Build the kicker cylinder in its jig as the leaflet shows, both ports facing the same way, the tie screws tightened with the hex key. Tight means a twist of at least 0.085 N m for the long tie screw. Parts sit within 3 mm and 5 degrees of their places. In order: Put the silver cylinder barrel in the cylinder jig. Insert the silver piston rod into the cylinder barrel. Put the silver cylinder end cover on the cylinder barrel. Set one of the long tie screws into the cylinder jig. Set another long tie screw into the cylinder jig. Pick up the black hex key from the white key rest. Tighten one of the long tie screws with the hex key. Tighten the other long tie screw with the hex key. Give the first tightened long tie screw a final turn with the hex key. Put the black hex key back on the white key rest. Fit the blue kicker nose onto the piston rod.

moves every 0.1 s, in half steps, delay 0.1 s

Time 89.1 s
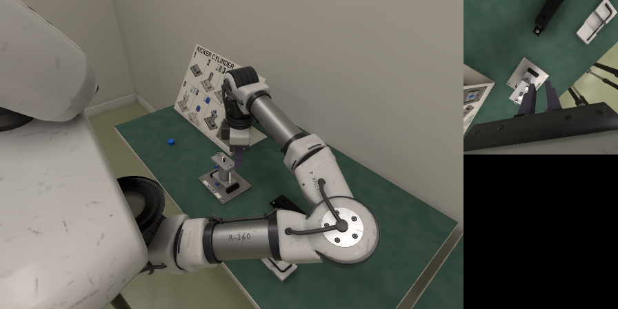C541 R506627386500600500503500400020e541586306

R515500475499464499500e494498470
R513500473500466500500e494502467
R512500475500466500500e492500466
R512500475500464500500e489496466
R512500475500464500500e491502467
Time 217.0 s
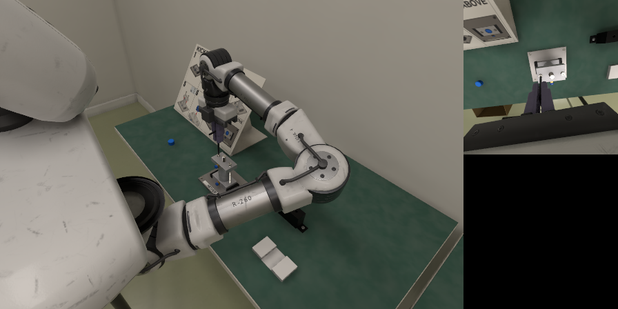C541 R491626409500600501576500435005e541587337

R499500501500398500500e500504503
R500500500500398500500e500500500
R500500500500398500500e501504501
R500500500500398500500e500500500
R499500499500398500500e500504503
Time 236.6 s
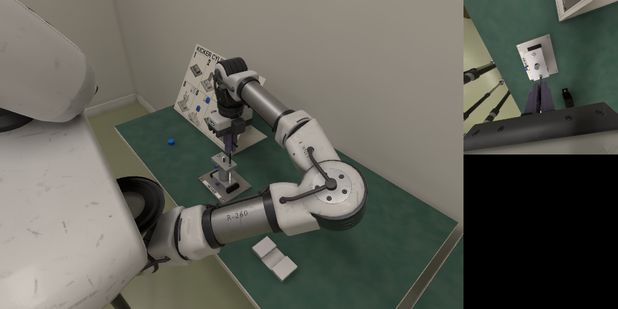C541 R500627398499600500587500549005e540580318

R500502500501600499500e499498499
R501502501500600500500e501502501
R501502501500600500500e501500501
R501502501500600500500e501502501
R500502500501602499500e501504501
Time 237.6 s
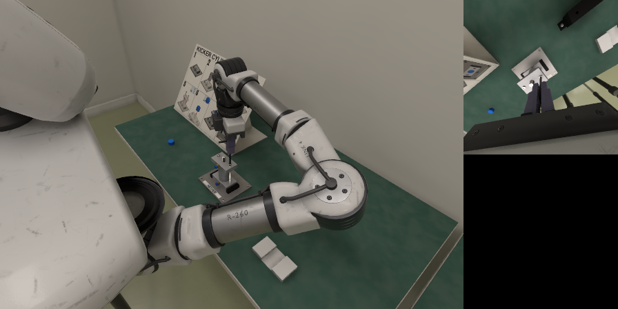C541 R500627398500600500519500402005e540579318

R500502500501598499500e500502503
R500502500500584500500
R500502500500566500500
R500502500500546500500e490480493
R500502500500526500500
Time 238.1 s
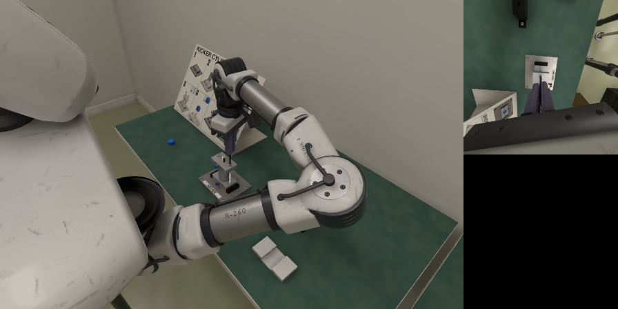C541 R500627398500600500441500419005e538576317

R500502500500512500500
hold
hold
R500498500
R500492500
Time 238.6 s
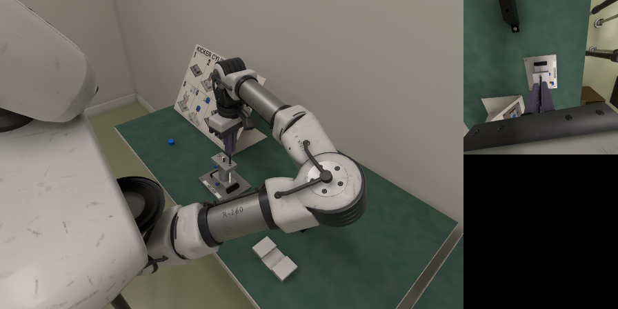C541 R500627398500600500431500428005e538575316

R500490500
R500490500500498500500
R500496500500494500500
R500500500500484500500
R500500500500460500500
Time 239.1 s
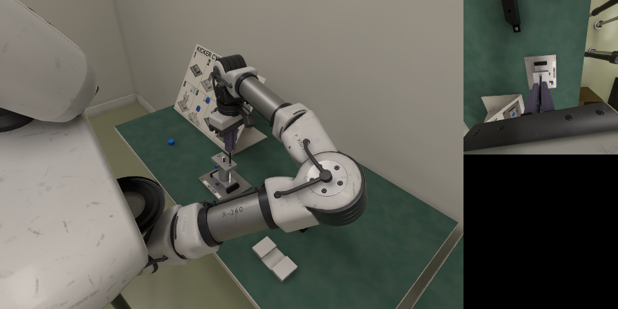C541 R500625398500600500433500425005e537574316

R501500501500438500500e517536514
R501500501500418500500
R500500500499404499500
R500500500499398499500
R500502500500398500500e510526510
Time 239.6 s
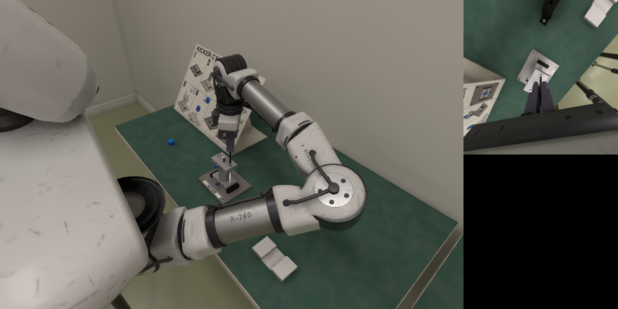C541 R500625398501600500498500400005e542584320

R500500500500398500500e504512502
R500500500500398500500e502502496
R499500501500398500500e499496496
R499500501500398500500e500500500
R499500501500398500500e500496497
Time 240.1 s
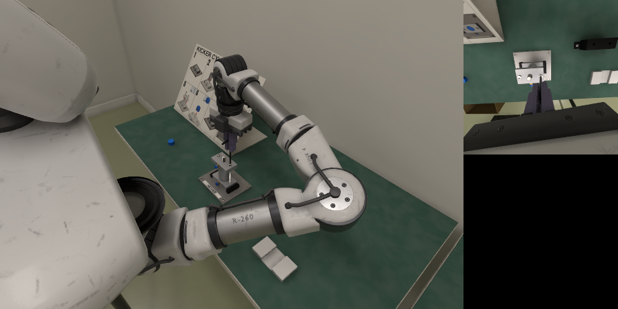C541 R500625398501600500581500442005e543587321

R499500501500398500500e503506503
R500500500500398500500e501504499
R500500500500398500500e501504499
R500498500500398500500e500498497
R499498499500398500500e499496499
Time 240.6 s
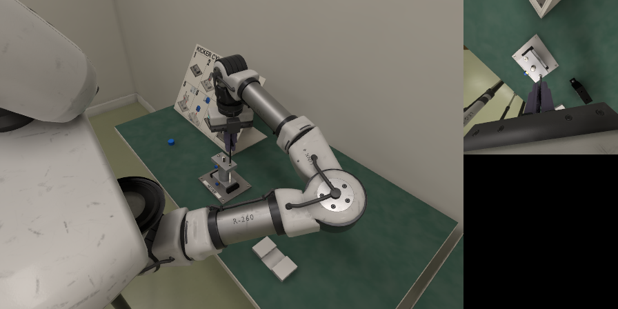C541 R500625398500600501594500533005e543588321

R499500499500398500500e500502500
R500500500500398500500e499496499
R500500500500398500500e501506504
R499500499500398500500e500502503
R500500500499396501500e501502501
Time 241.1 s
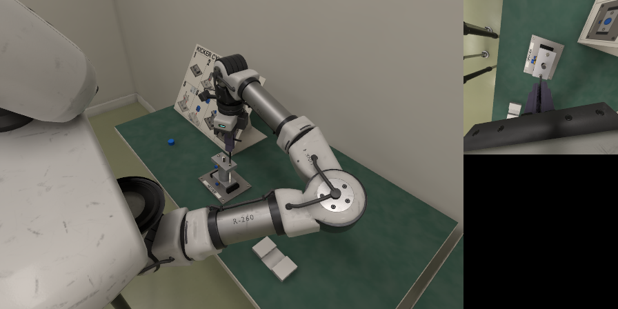C541 R499625398499600501526499596005e543588321

R500500500500396500500e499496501
R500500500500398500500e499494499
R501500499500398500500e500502503
R501500499500398500500e499496499
R500500500500400500500e499498501
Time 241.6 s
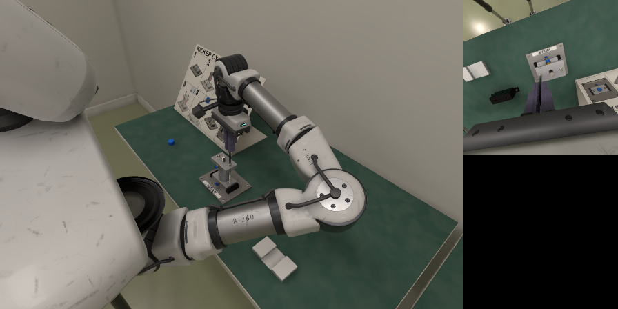C541 R499625398499600500435500576005e543588322

R500498500500414500500e497490497
R500500500500434500500
R501500499500456500500e503508503
R500500500500472500500
R500500500500486500500
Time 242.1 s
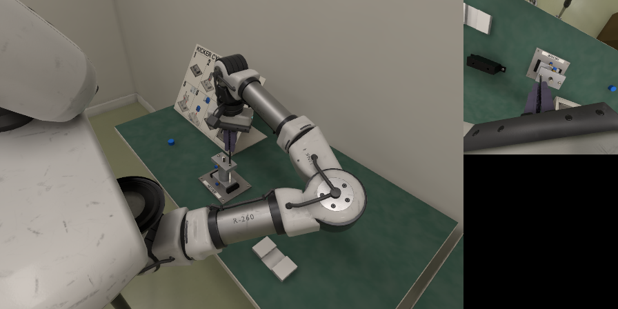C541 R500625398499600499403500523005e543588322

R500500500500494500500
hold
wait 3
R500502500
R500504500
R500506500
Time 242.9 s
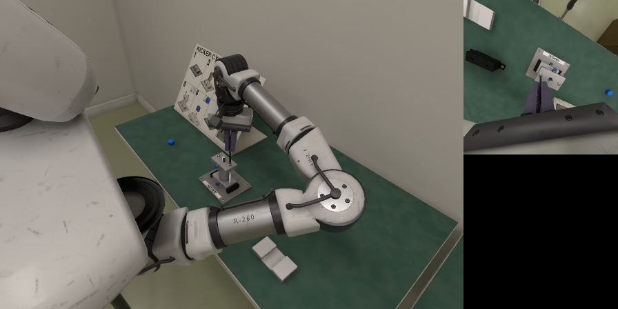C541 R500625398499600499402500518005e543589322

R500506500
R500506500
R500504500
R500504500
hold
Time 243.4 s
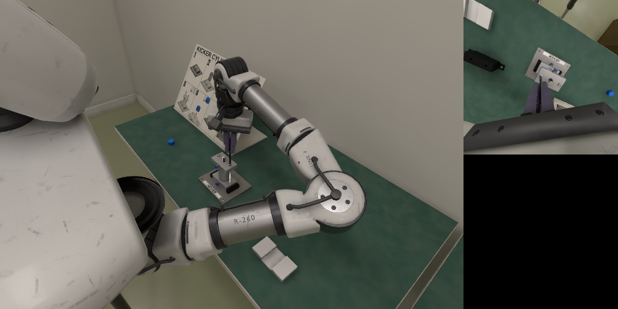C541 R500627398499600499402500518005e544589322

hold
R500502500500526500500
R500502500500556500500
R500502500500580500500
R500502503499594499500e481446480
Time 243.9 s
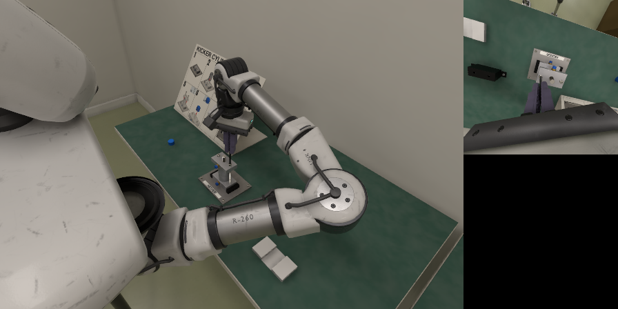C541 R500627398499600500411500545005e543587321

R501502501500602500500e485462487
R501502501500604500500e492482491
R501502501500604500500e500500500
R501502501501606499500e500502500
R501502501501606499500e500500497
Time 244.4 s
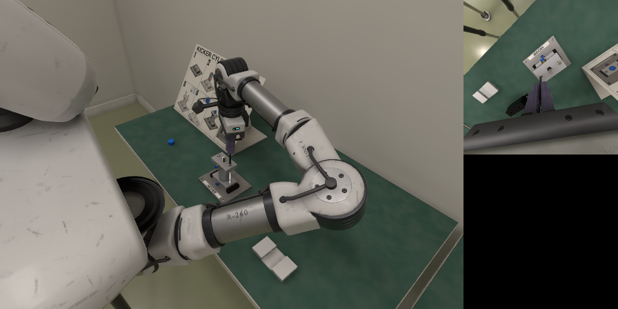C541 R500627398499600499486500599005e540580318

R501500501501604499500e501504499
R501500501500604500500e501504501
R501500501500604500500e501504501
R500500500501604499500e501504501
R500502500501604499500e497496497
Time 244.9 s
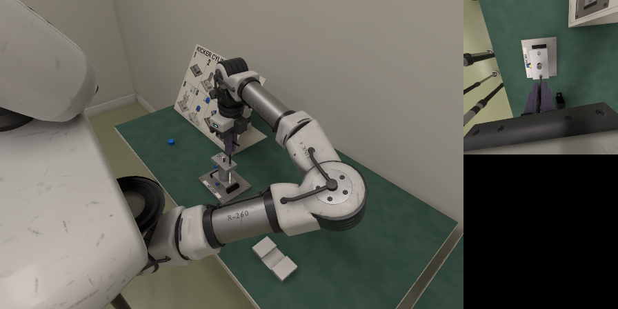C541 R500627398499600500575501566005e540580318

R501502501500604500500e500500500
R501502501500606500500e500500500
R501502501500606500500e500500500
R500502500501604499500e500502500
R500502500501604499500e499498499
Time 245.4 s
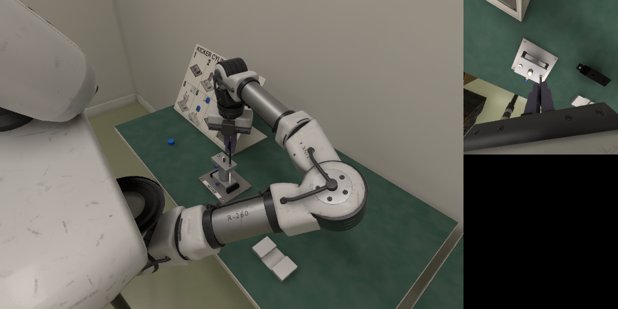C541 R500627398500600500597500474005e540580318

R501502501500604500500e500500503
R501502501500604500500e499496501
R501502501500604500500e499498501
R500502500501606499500e500502500
R500502500501606499500e497496500
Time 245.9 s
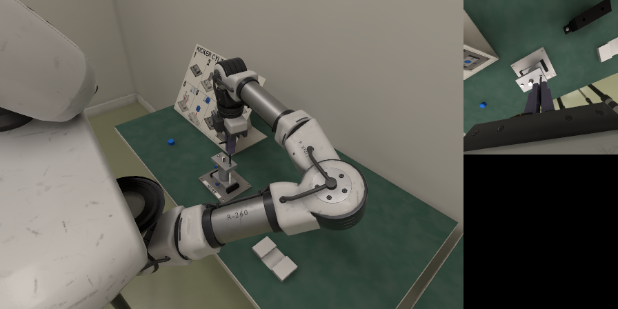C541 R500627398500600500532500405005e540580318

R500500500500604500500e500502503
R500500500500602500500e496492498
R500500500500586500500
R500500500500568500500
R500500500500546500500
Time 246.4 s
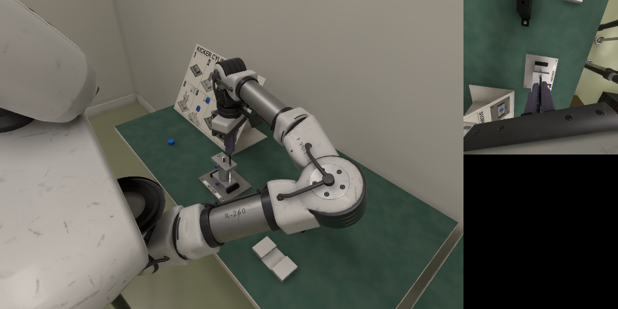C541 R500627398500600500446500416005e539577317

R500500500500528500500
hold
R500500500500504500500
hold
hold
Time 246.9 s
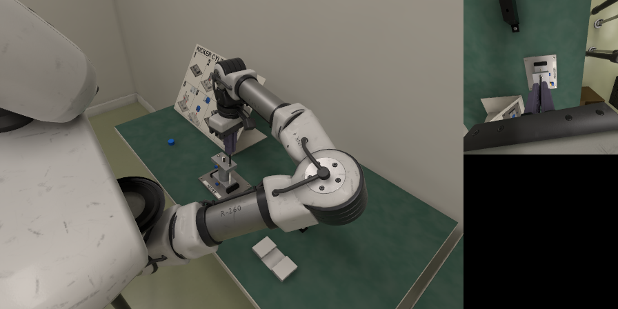C541 R500627398500600499431500428005e537573316

R500496500
R500492500
R500488500
R500492500
R501496499500494500500
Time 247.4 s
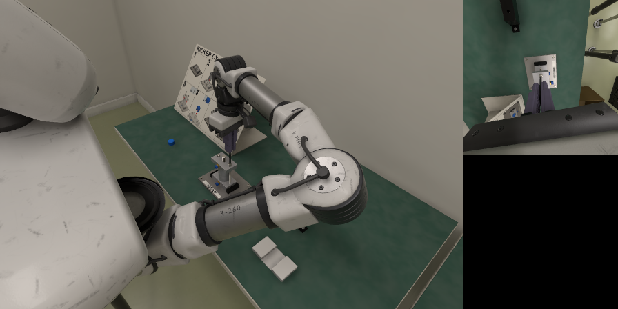C541 R500625398500600500431500428005e536572316

R501500499500484500500e508514506
R500502500500462500500
R500502500500438500500
R499500501500416500500
R499498501500404500500e521552522
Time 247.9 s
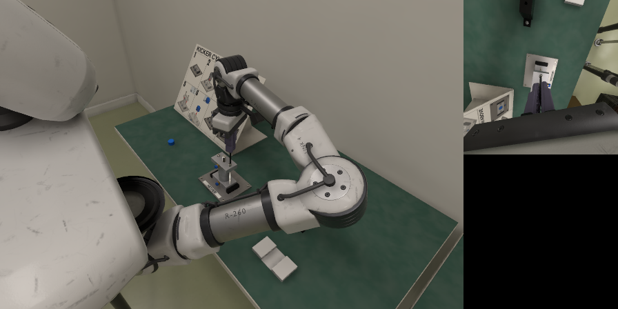C541 R500625398500600500461500408005e539577317

R499500501500400497500
R501500501500398500500e511532514
R501500501500398500500e507518507
R499500501500398500500e503506503
R499500501500398500500e501504501
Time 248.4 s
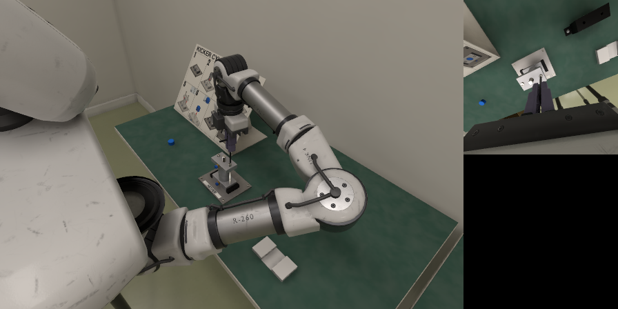C541 R500625398501600500553500415005e543587321

R500500500500398500500e499496496
R500500500500398500500e500500497
R500500500500398500500e500500497
R499500501500398500500e500496497
R500500500500398500500e501502499
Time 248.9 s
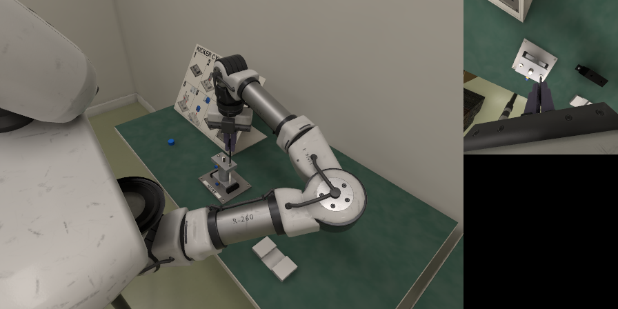C541 R500625398500600501600500495005e543587321

R500500500500396500500e503506500
R500500500500396500500e503508503
R500500500500398500500e499496499
R499500499500398500500e499498499
R499500499500398500500e499496499
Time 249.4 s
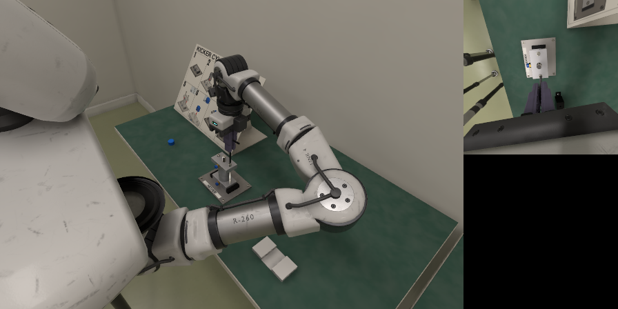C541 R500625398500600501560500580005e543588322

R499500499500398500500e499494499
R499500499500398500500e500502503
R500500500500398500500e500504506
R501500501499398501500e501506507
R500500500500398500500e499496501
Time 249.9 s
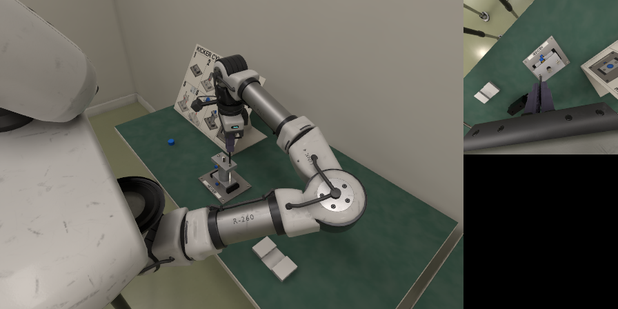C541 R499625398499600500469500595005e543588322

R500500500500398500500e500498500
R501500499500400500500e499496499
R501500499500414500500e500500500
R501500499500432500500e496488496
R500500500500454500500e494486497
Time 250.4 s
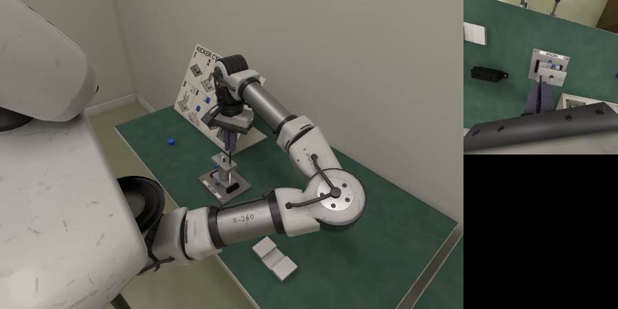C541 R500625398499600499407500537005e543588322

R500500500500474500500
R500500500500486500500
hold
hold
hold
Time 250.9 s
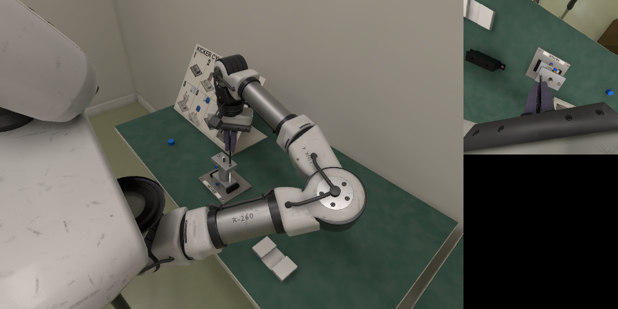C541 R500625398500600499402500519005e543587321

hold
R500502500
R500504500
R500504500
R500504500
R500504500
R500504500
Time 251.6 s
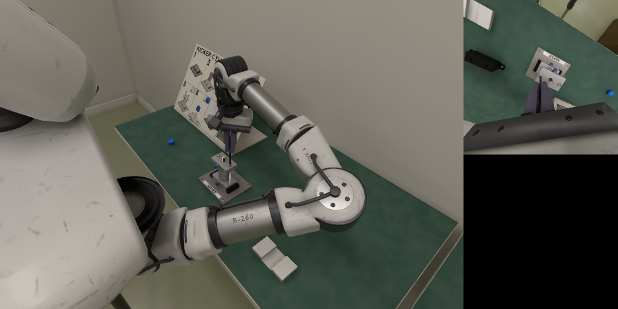C541 R500626398500600499402500519005e543587321

R501504499
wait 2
R500500500
hold
R500500500500504500500
R500500500500526500500
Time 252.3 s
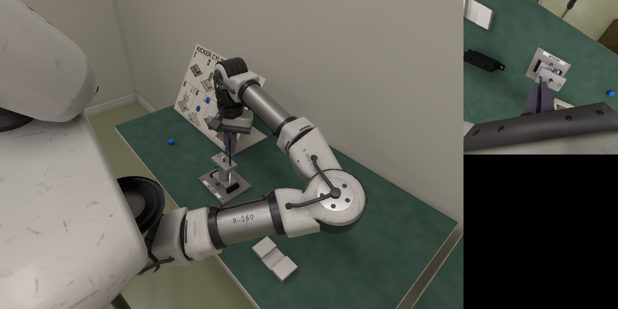C541 R500627398500600499402500519005e543588321

R500502500500552500500
R500502500500578500500
R499502501499596499500
R499502501499602499500e490474490
R500502500500604500500e500500497
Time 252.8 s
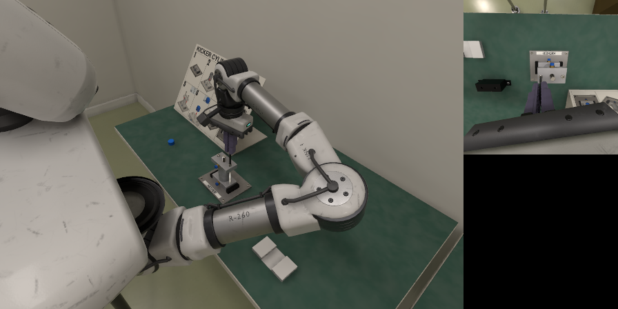C541 R499627398499600499427500568005e540580318

R500502500501604501500e500502494
R501502501500604500500e501504499
R501502501500604500500e500500500
R501502501500604500500e501500499
R500502500501604499500e501504499
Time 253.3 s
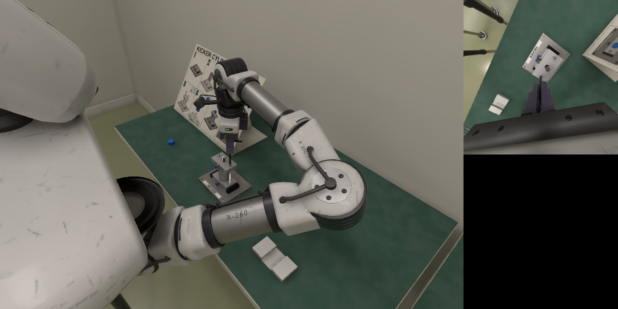C541 R500627398499600500516500599005e540579318

R500502500501604499500e501506499
R501502501500604500500e503508503
R500502503500604500500e504508504
R500502503500604500500e500498500
R499502501501606499500e500500500
